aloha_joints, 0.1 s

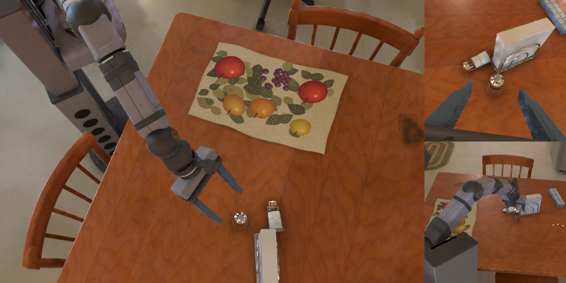R joints 84 48 68 26 33 -43, 193 -670 130, 29 -51 -81, -86 -51 1, 84. Torso joints 716. Camera 115 -861 1166, 11 33 -94, 90 -44 -5
[1.469, 0.842, 1.185, 0.446, 0.573, -0.743, 0.65, 0.716]

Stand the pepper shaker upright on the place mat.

[1.456, 0.865, 1.188, 0.465, 0.508, -0.710, 0.65, 0.716]
